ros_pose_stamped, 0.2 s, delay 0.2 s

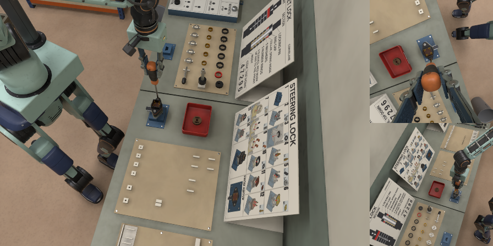R 373 225 1046, 0 1 -100, -97 -23 0, 31. Base. Camera 762 -244 1768, -24 42 -87, 87 50 0
pose: {position: {x: 0.3726, y: 0.2249, z: 1.0465}, orientation: {x: -0.783, y: 0.622, z: 0.004, w: 0.001}}
gripper: {position: 0.0308}
base: {forward: 0.0000, left: 0.0000, turn_left: 0.000}

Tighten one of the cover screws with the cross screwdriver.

pose: {position: {x: 0.3725, y: 0.2256, z: 1.0434}, orientation: {x: -0.415, y: 0.910, z: 0.001, w: -0.001}}
gripper: {position: 0.0215}
base: {forward: 0.0000, left: -0.0002, turn_left: 0.000}
